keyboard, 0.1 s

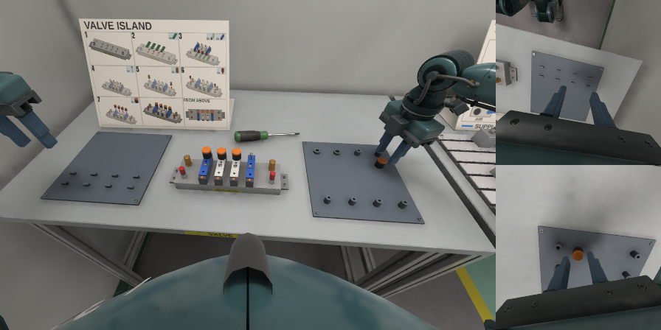R 352 378 378, 0 100 -1, 27 -1 -96, 33. L -409 270 307, 0 100 1, -100 0 7, 45. Base. Head 0 48. Camera 425, 0 74 67, 100 0 0

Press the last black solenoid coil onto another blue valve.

R> f7
